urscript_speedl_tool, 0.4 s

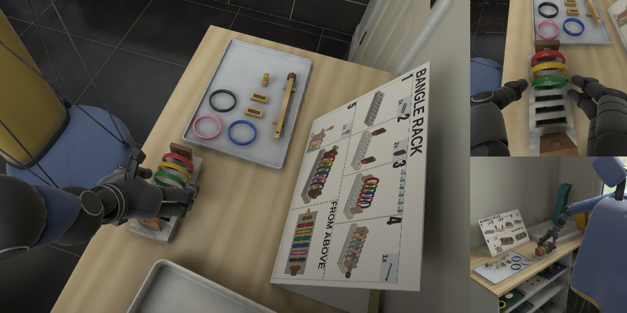R -108 624 290, 30 78 55, 90 -5 -43, 79, tips 0 -51 176, 15 52 178, -15 49 178. Base. Camera 678, 5 86 50, 100 -6 0

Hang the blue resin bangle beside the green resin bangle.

speedl(in_tool([0.012, 0.000, -0.016, 0.00, 0.00, 0.00]), a=5)
rq_move(111)
set_thumb([0.000, -0.004, 0.000])
set_index([0.000, 0.003, 0.000])
set_middle([0.000, -0.003, 0.000])
set_base([0.000, 0.000, 0.000])
